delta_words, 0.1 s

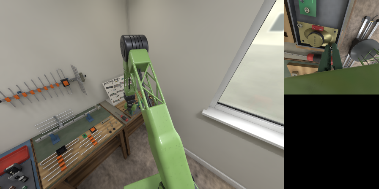R -116 744 712, 0 100 0, 97 0 -26, 7. Base. Camera 760, 0 56 83, 100 0 0

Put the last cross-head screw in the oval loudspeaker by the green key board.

R down 1 close 7
